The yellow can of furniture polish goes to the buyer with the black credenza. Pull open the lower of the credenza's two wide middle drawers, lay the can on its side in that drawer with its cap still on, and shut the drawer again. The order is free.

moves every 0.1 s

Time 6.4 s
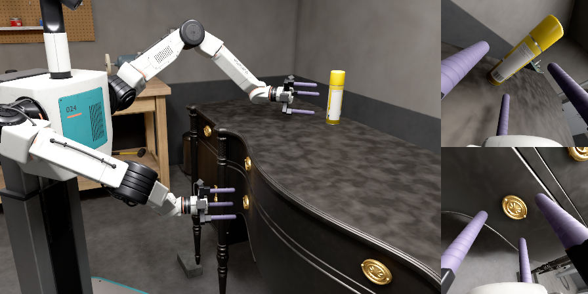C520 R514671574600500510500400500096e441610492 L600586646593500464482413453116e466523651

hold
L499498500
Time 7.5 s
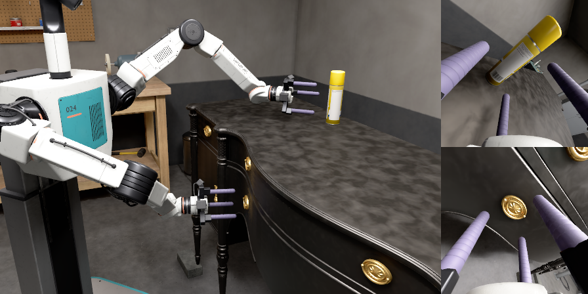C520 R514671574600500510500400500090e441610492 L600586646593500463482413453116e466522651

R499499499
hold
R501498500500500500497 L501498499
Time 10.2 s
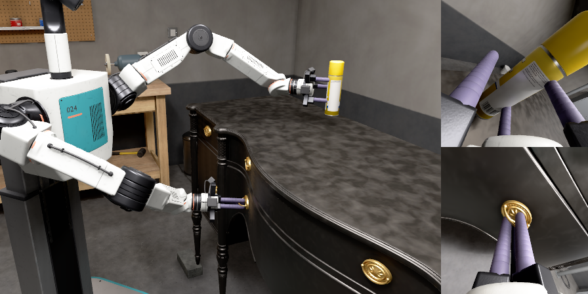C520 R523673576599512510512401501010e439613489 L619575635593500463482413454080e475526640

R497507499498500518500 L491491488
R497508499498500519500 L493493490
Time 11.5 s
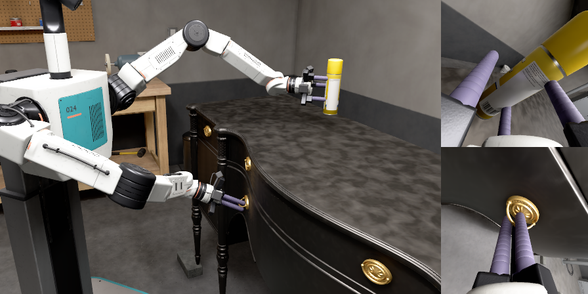C520 R523676576591541509541409504010e441608484 L617574631593500464482413453080e472524644

Le497512519
Le497513518
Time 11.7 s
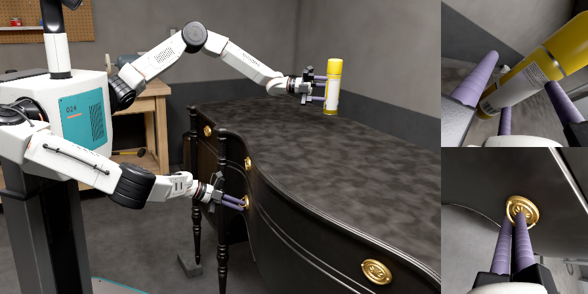C520 R523676576591541509541409504010e441608483 L617573631593500464482413453080e470526648

L498498499e497514518
Le497515518
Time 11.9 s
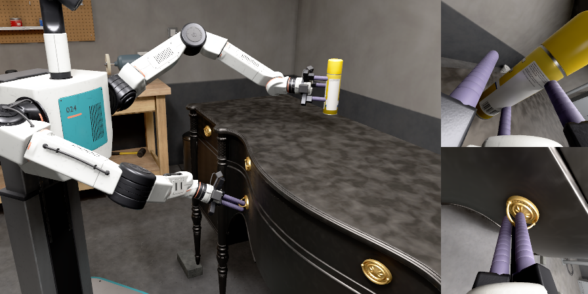C520 R523676576591541509541409504010e441608483 L617574631593500464482413453080e469528653

Le497515517
Le498516515
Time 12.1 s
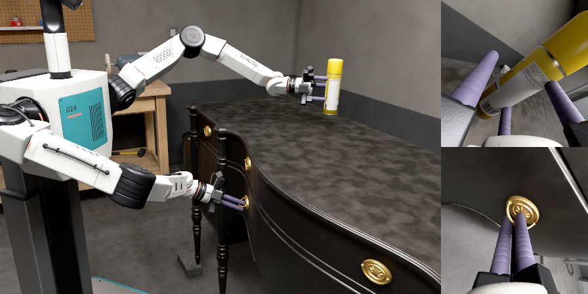C520 R523676576591542509541409504010e441608483 L617574631593500464482413453080e467531657

Le498516514
Le498517514
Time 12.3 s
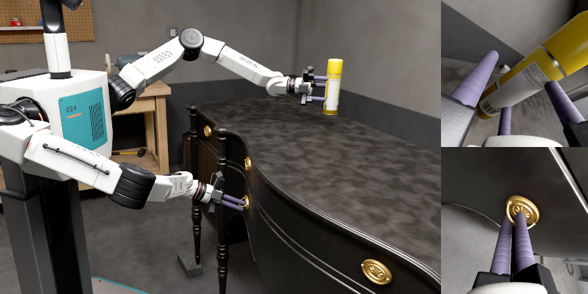C520 R523676576591542509541409504010e441608483 L617574631593500463482413453080e466534660

Le498517513
Le499517511
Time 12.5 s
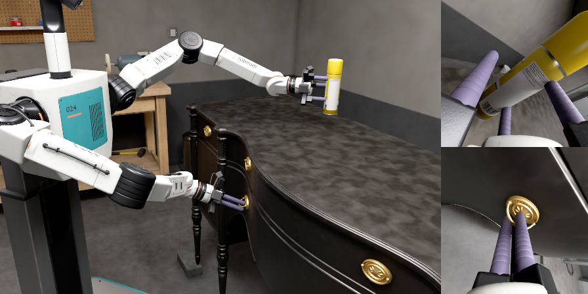C520 R523676576591542509541409504010e441608483 L617574631593500464482413453080e465537664

Le499517510
Le499517509
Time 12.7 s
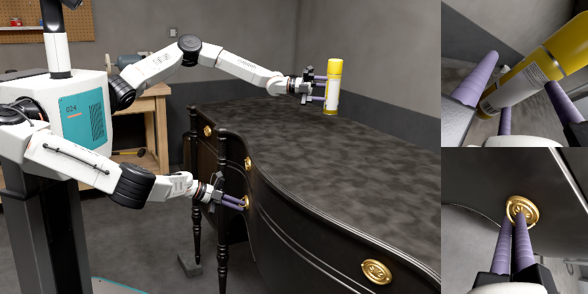C520 R523676576591541509541409504010e441608483 L617574631593500463482413453080e464541667

Le499517508
Le500517507
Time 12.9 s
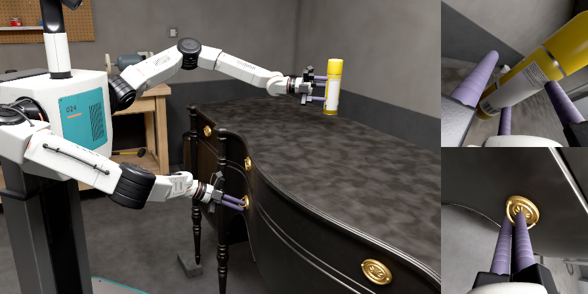C520 R523676576591541509541409504010e441608483 L617574631593500463482413453080e463544669

Le500516506
Le501515505
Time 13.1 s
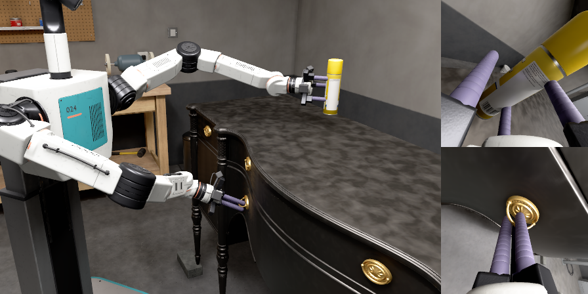C520 R523676576591542509541409504010e441608483 L617574632593500463482413453080e463548671

Le500513504
Le500512503
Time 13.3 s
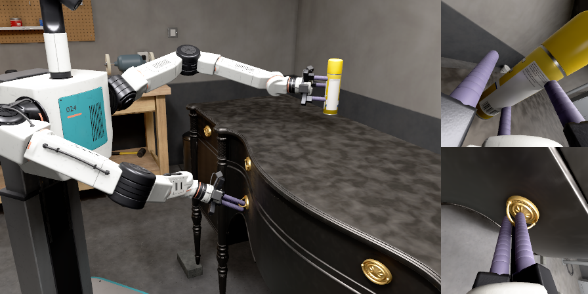C520 R523676576590542509541409504010e441608483 L617573632593500463482413453080e462551673

Le501512502
Le502510501
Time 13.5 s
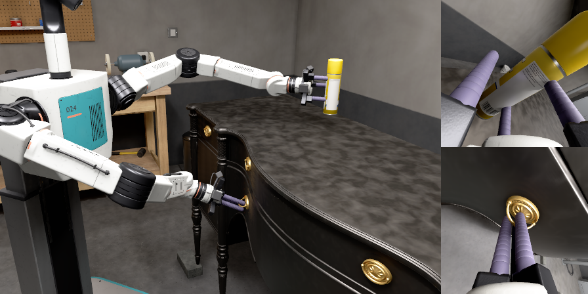C520 R523676576591542509541409504010e441608483 L617574632593500463482413453080e462554674

Le502510501
L497497497
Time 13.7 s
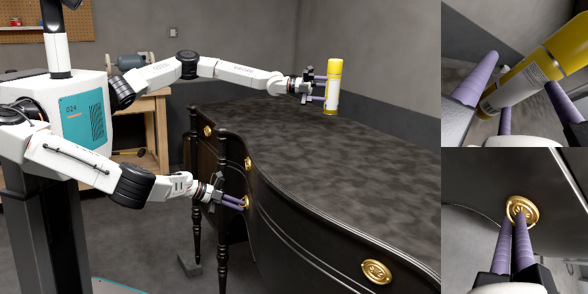C520 R523676576590542509541409504010e441608483 L617573631593500463482413453080e462557675

R494503497 L492496492501501501500
R489503495 L488493485502501502500
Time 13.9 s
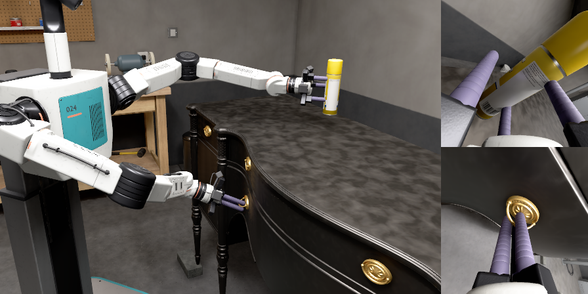C520 R523676576590542509541409504010e441608483 L616573630593501463482414453080e461557675

R483502492 L483492479503502503500
R479502491 L480492473504503504500e494505505
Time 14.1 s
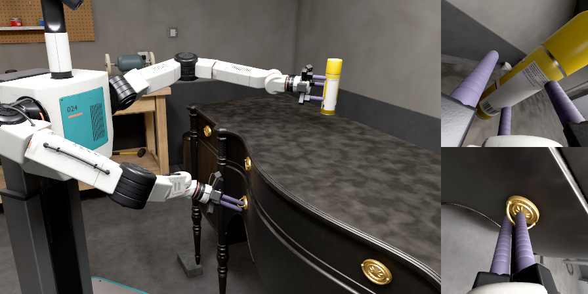C520 R520676575590542509541409504010e441607482 L613573627592504462484414451080e459558677

R477502490 L478492469505503505500e495510505
R469502486 L473492463506503506500
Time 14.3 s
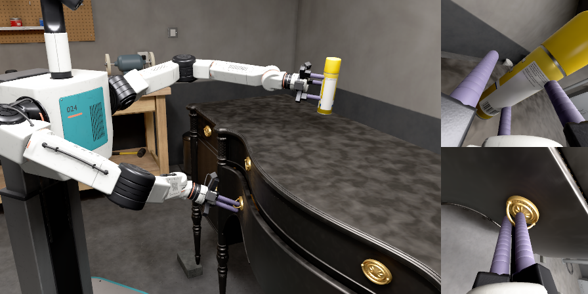C520 R516676573590542509541409504010e441607480 L609571621591509460486415448080e457560679

R461502482 L467491453508505507500
R455503481 L464489451508505508500
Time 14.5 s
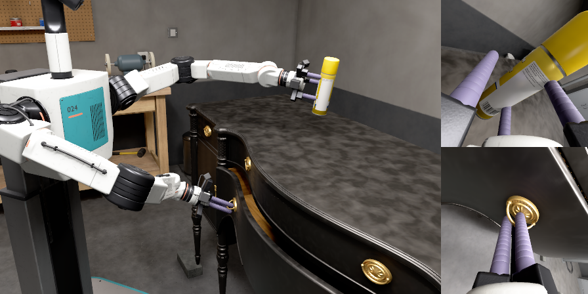C520 R509675570590542509542409505010e441606476 L603570612589517458489418444080e456561680

R455503481e496501486 L464492451508505508500
R454503481 L465492453508505508500
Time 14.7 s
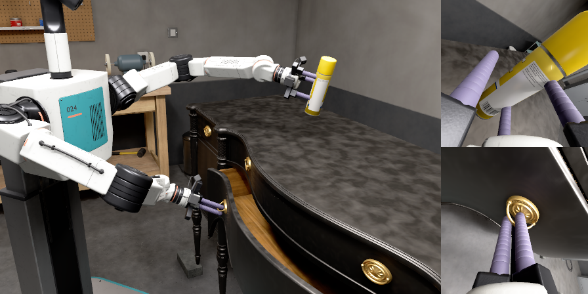C520 R500676566590542509542409504010e440605472 L595568601587525456492421439080e455559680

R454502481 L467492454507505508500
R454502482 L466492456507505508500
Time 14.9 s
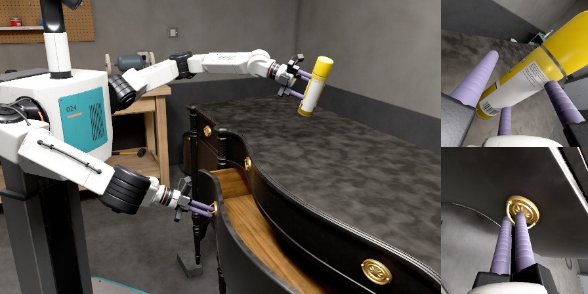C520 R491676563590542509542409504010e440604470 L588567592583532455494424435080e456556679

R455502482 L465493457508505508500
R455502482 L465494457508505508500
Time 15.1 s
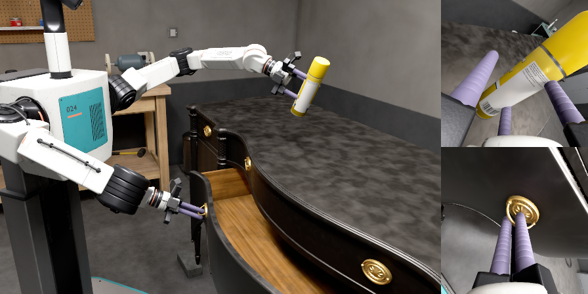C520 R483676559590542509542409504010e440603468 L581566582579540454497428431080e457551677

R454502481e497502494 L466495456508505508500e511476483
R455502481 L466496455508504508500e512474480
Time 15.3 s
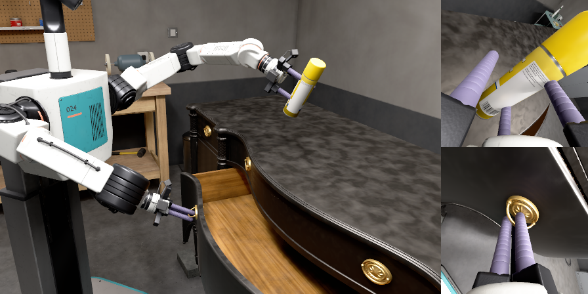C520 R474676556590542509541409505010e439603466 L574565573575548454498432426080e459546673

R457503482 L465497455508504508500
R463502484 L464498455508505508500
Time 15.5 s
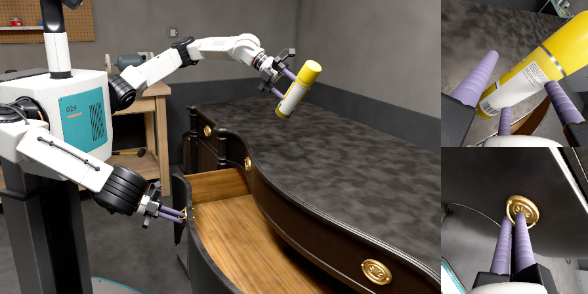C520 R466676552590542509541409505010e439603466 L567565563571555456500437422080e461539669

R469502486 L465499456508505508500
R478502489 L465500456507505508500
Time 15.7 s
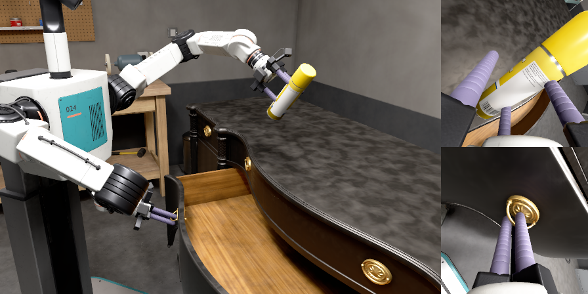C520 R460676550590542509541409505010e439602466 L559565553565562457501442418080e463533663

R484502492 L464501456507505508500
L464504456508505508500
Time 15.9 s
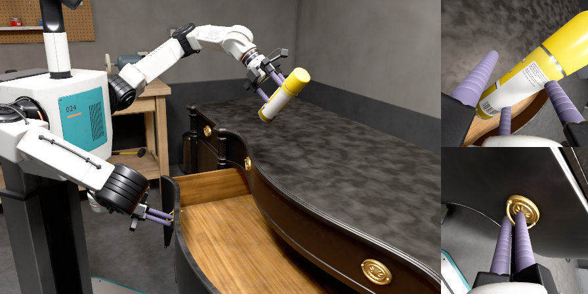C520 R457676549590542510541409505010e439602467 L552566544560568458501447415080e465526656

L465507456508504508500
L466510457508504508500
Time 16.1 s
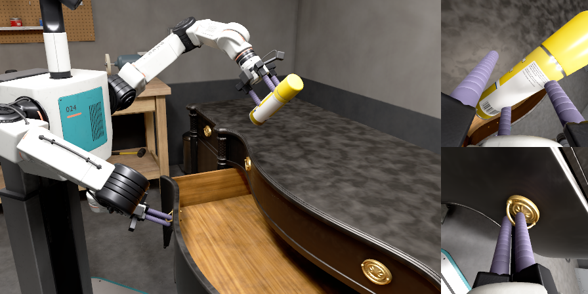C520 R457676549590542509541409505010e439602467 L544568534554574461502452412080e467521648

L466514460508505508500
L467517462507505508500
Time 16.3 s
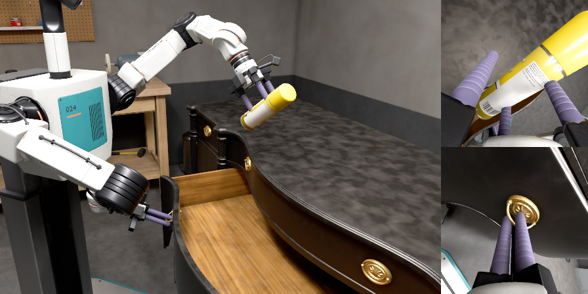C520 R457676549590542509542409505010e439603467 L537571525548580464501458409080e469517639

L469520464507505508500
L471525465508505508500
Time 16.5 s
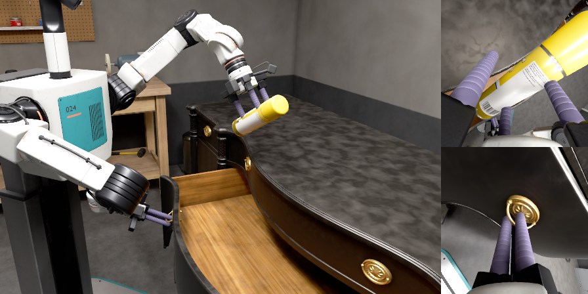C520 R457676549590542509542409505010e439603467 L530576517542585467501464407080e471515630

R495501496 L473531467508504508500
L476537469507504508500
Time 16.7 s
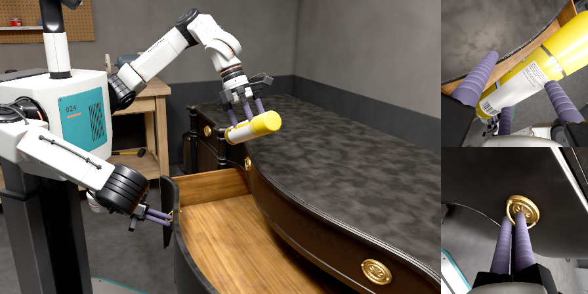C520 R457676549590542509542409505010e439603467 L525584510535589472500470405080e474514621

L478541473507505508500
L479544478507505508500
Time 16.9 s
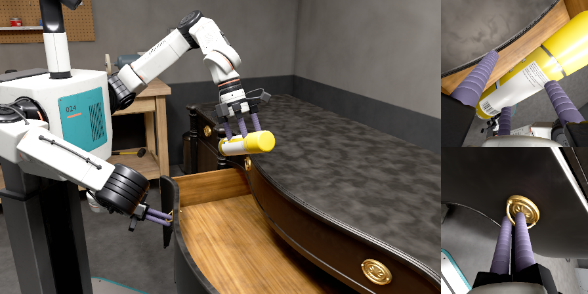C520 R457676549590542509542409505010e439603467 L520593504528593476498475403080e477516612

L481547482507505508500
L484549485508505508500
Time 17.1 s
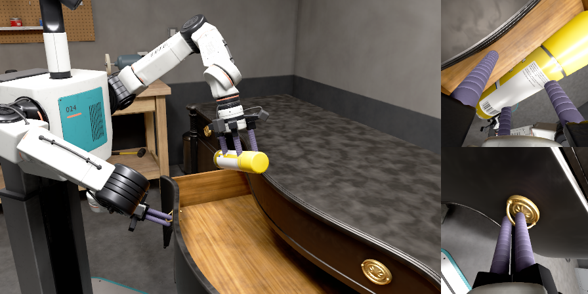C520 R457676549590542509542409505010e439603467 L516604500521596480496481402080e480520605

L486550488508504508500
L488551491507504507500
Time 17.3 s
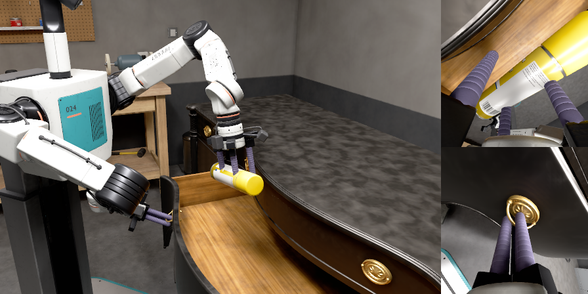C520 R457676549590542509542409505010e439603467 L514616497515598486494487401080e483525598

L491551494507505507500
L493549497507504507500
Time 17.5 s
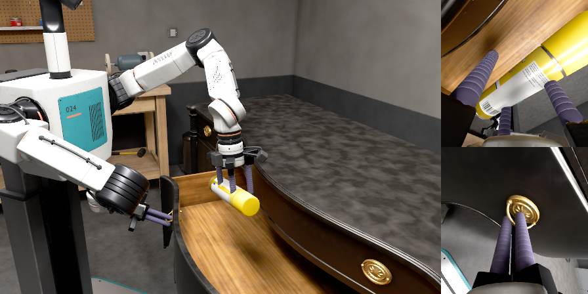C520 R457676549590542509542409505010e439603467 L512628496509599491490492401080e485531591

L494545499507504507500
L495533500505503505500
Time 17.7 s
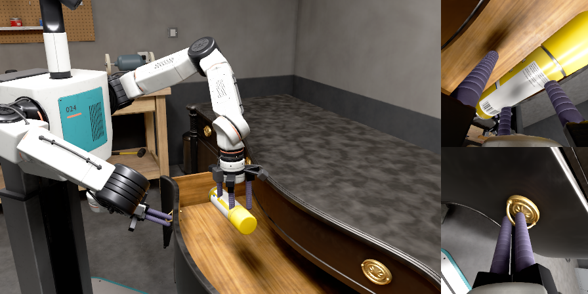C520 R457676549590542509542409505010e439603467 L511639496503600497488497401080e487538586

L497519500503502503500
L498506500
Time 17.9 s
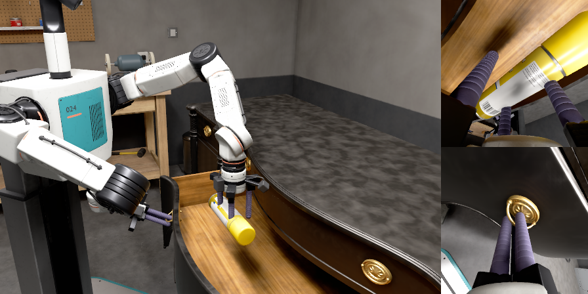C520 R457676549590542509542409505010e440603467 L511644496500600499486499401080e488541584

L498500499
L498498499
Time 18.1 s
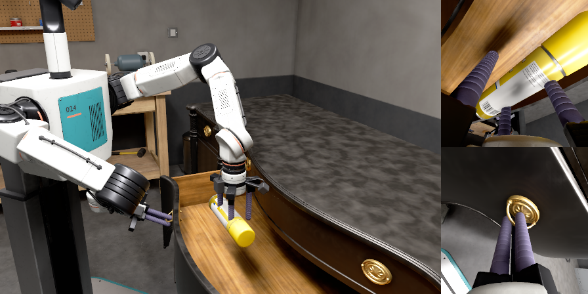C520 R457676549590542509542409505010e439603467 L510644496500600499486499401080e488541584

hold
hold
hold
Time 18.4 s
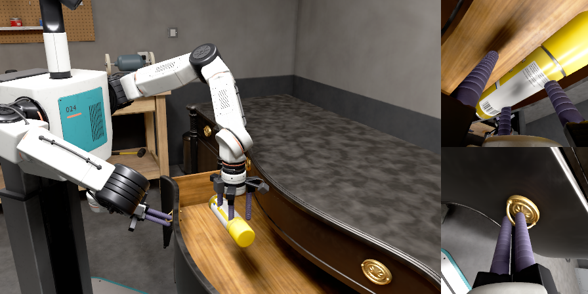C520 R457676549590542509542409505010e439603467 L510644496500600499486499401080e488541584

L499498500501500501500
hold
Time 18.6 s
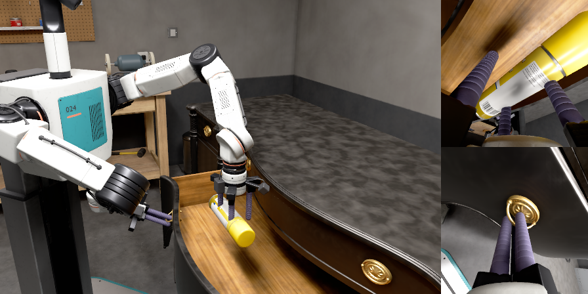C520 R457676549590542509542409505010e439603467 L511644496499600500486500401080e488542584

L498499499
hold
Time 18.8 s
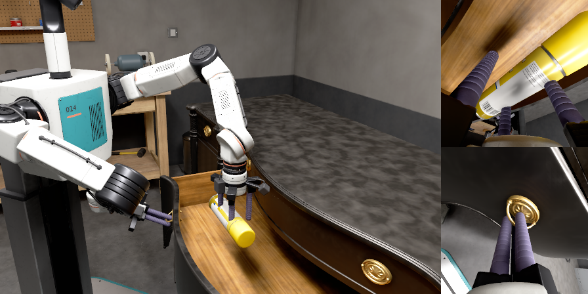C520 R457676549590542509542409505010e439603467 L510644496499600500486500401080e488542583

L498498499
hold
L498502499
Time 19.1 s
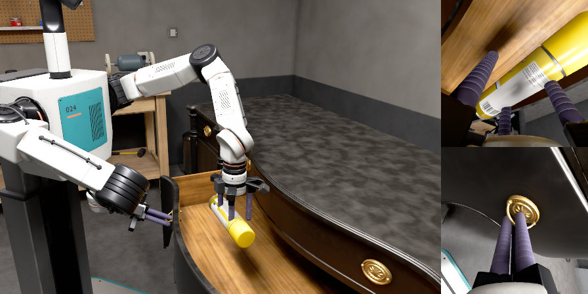C520 R457676549590542509542409505010e439603467 L511645496499600500486500401080e488542583

L498511500
L498526500e502514493
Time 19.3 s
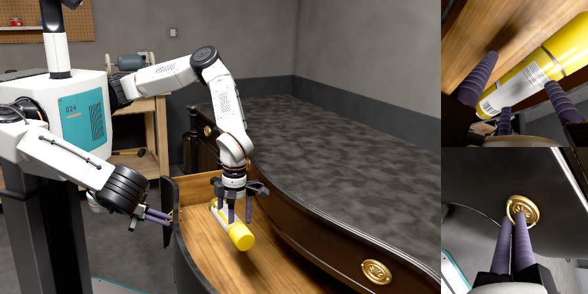C520 R457676549590542509542409505010e439603467 L510649496499600500486500401080e488543583

L499540500
L500548500
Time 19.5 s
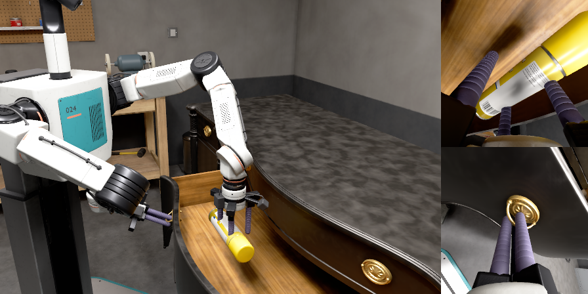C520 R457676549590542509542409505010e440603467 L510659496499600500486500401080e489548581

L499549499
L498545499
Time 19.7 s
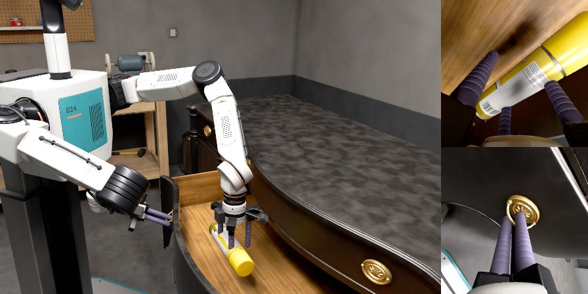C520 R457676549590542509542409505010e440603467 L510670496499600500486500401080e490555578

L499539499
L500530499
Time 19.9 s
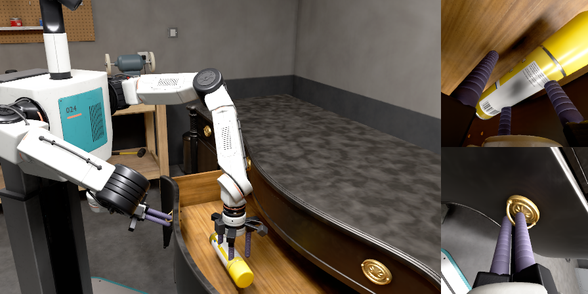C520 R457676549590542509542409505010e440603467 L511679496499600500486500401080e491561577

L499522500
L499513500
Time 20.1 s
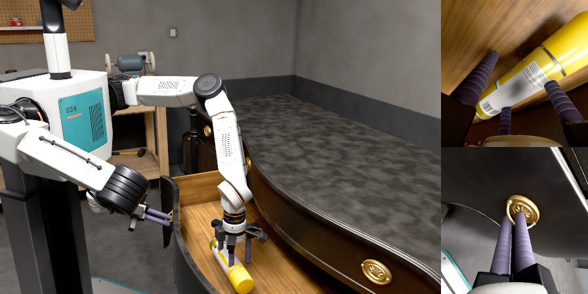C520 R457676549590542509542409505010e440603467 L511683496499600500486500401080e491565575

L499506500
L499503500500500499531
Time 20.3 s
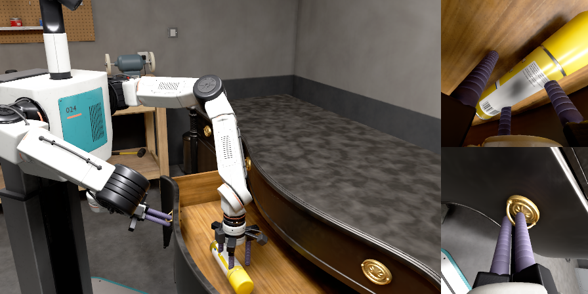C520 R457676549590542509542409505010e440603467 L511685496499600500486500401080e491566575

hold
hold
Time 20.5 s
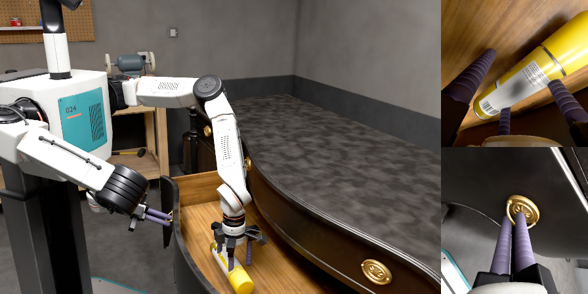C520 R457676549590542509542409505010e440603467 L511685496500600500486500401102e491566575

hold
hold
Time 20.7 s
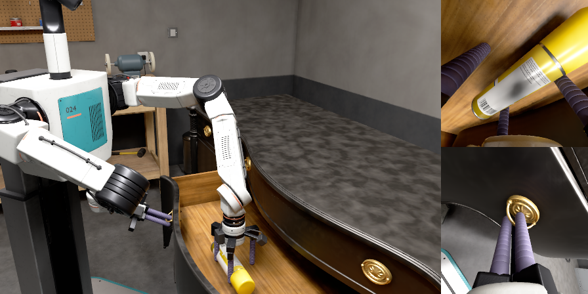C520 R457676549590542509542409505010e440603467 L511685496500600500486500401111e491566575

hold
hold
hold
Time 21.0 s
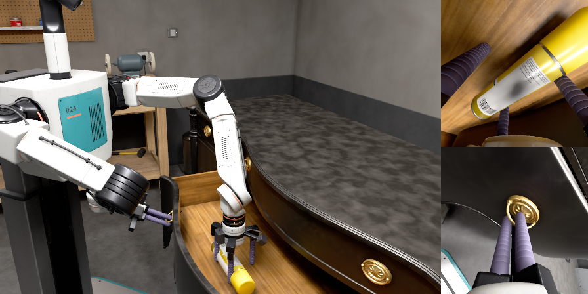C520 R457676549590542509542409505010e440603467 L511685496500600500486500401111e491566575

L498491500
L498481500
